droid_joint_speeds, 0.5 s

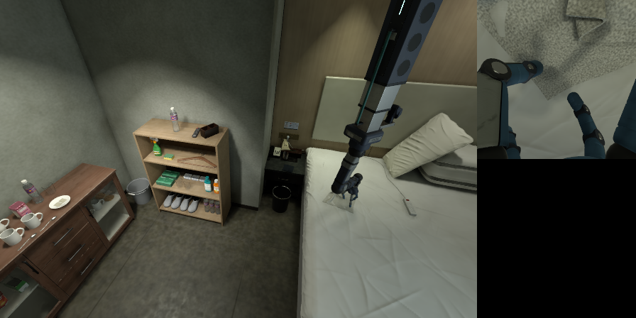R joints -10 -18 114 -1 -98 50, 182 32 71, -4 -1 -100, 78 -62 -3, 50, tips 0 -33 146, 114 0 129, 0 33 147, -113 0 131. Torso joints 395. Base. Camera -1243 -866 1529, 29 75 -60, 93 -37 0

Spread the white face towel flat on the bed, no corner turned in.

[-0.10, 0.00, 0.00, 0.07, 0.05, -0.66, 0.66, 0.000, 0.000, 0.000, 0.000, 0.000, 0.000, 0.000, 0.000, 0.000, 0.000, 0.000, 0.000, 0.000, 0.000, 0.000, 0.000]
